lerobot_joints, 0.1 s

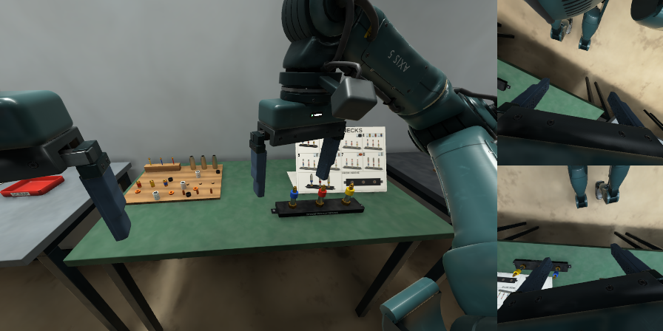R joints 114 48 -67 119 -53 115 -97, 299 -185 341, 0 0 -100, 0 100 0, 110. L joints 140 36 -91 115 -41 97 -97, 269 101 361, 0 0 -100, 0 100 0, 110. Torso joints 380. Base. Head -22 29. Camera 112 -33 494, 81 -32 -49, -37 -93 0
{"right_j1.pos": 113.6, "right_j2.pos": 48.0, "right_j3.pos": -67.0, "right_j4.pos": 118.8, "right_j5.pos": -53.5, "right_j6.pos": 115.2, "right_j7.pos": -97.4, "right_grip.pos": 100, "left_j1.pos": 139.7, "left_j2.pos": 35.6, "left_j3.pos": -90.8, "left_j4.pos": 115.5, "left_j5.pos": -41.2, "left_j6.pos": 97.1, "left_j7.pos": -97.0, "left_grip.pos": 100, "t1.pos": 380.0, "forward.pos": 0.0, "left.pos": 0.0, "turn_left.pos": 0.0, "pan.pos": -21.7, "tilt.pos": 29.3}

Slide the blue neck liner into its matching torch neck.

{"right_j1.pos": 113.5, "right_j2.pos": 48.0, "right_j3.pos": -67.0, "right_j4.pos": 118.7, "right_j5.pos": -53.6, "right_j6.pos": 115.2, "right_j7.pos": -97.6, "right_grip.pos": 100, "left_j1.pos": 139.7, "left_j2.pos": 35.5, "left_j3.pos": -90.8, "left_j4.pos": 115.4, "left_j5.pos": -41.2, "left_j6.pos": 97.1, "left_j7.pos": -97.0, "left_grip.pos": 100, "t1.pos": 380.0, "forward.pos": 15.0, "left.pos": 0.1, "turn_left.pos": -3.1, "pan.pos": -21.7, "tilt.pos": 29.3}
